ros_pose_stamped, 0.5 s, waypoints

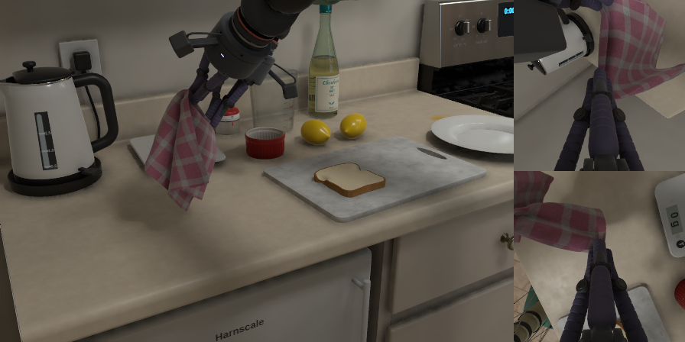R 798 -304 155, 47 27 -84, 75 -62 22, 4. L 788 -222 222, 67 -24 -70, -71 5 -70, 4. Camera 446 543 443, 28 -88 -39, -95 -30 -2
right_pose: {position: {x: 0.7979, y: -0.3039, z: 0.1553}, orientation: {x: -0.854, y: -0.435, z: -0.285, w: 0.015}}
right_gripper: {position: 0.0040}
left_pose: {position: {x: 0.7877, y: -0.2221, z: 0.2224}, orientation: {x: -0.601, y: 0.699, z: -0.338, w: 0.190}}
left_gripper: {position: 0.0039}

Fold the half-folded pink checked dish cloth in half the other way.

right_pose: {position: {x: 0.7980, y: -0.3040, z: 0.1550}, orientation: {x: -0.854, y: -0.435, z: -0.284, w: 0.015}}
right_gripper: {position: 0.0000}
left_pose: {position: {x: 0.7878, y: -0.2220, z: 0.2227}, orientation: {x: -0.601, y: 0.699, z: -0.338, w: 0.191}}
left_gripper: {position: 0.0000}
